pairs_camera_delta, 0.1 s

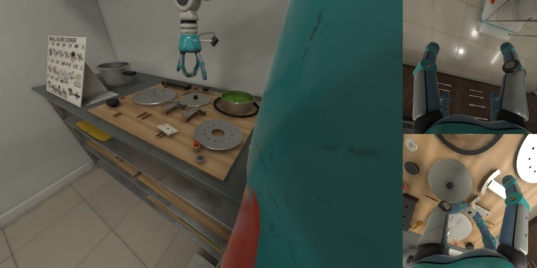R -41 -241 534, 0 79 61, -71 43 -55, 17, tips 0 -15 123, 75 0 122, 0 15 122, -85 0 118. L -342 240 -107, 0 79 61, 87 -31 40, 126, tips 0 73 123, 73 0 123, 0 -73 123, -73 0 123. Base. Head -60 38. Camera 292, 0 -79 -62

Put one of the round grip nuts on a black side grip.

R: position x=+2 y=-25 z=+23 rotation rx=+0.0 ry=-7.1 rz=-5.6 grip=-15 thumb thumb_x=+0 thumb_y=+15 thumb_z=-8 index index_x=+0 index_y=+0 index_z=+0 middle middle_x=+0 middle_y=-21 middle_z=-13 ring ring_x=-1 ring_y=+0 ring_z=+0 | L: position x=+0 y=+0 z=+0 | base forward=+0 left=+0 turn_left=+0.0 | head pan=+0.2 tilt=+0.0
